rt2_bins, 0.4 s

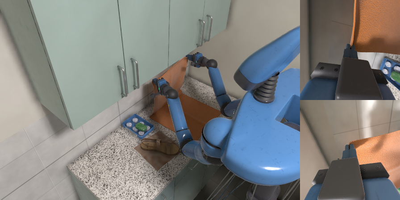R 729 -502 1288, 97 -17 -18, -18 0 -98, 3. L 729 -138 1277, 91 -36 -19, -20 0 -98, 3. Camera -166 847 2271, 52 -54 -66, -74 -68 -3

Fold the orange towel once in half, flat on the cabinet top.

0 73 123 75 131 168 135 253 76 125 77 131 174 130 255
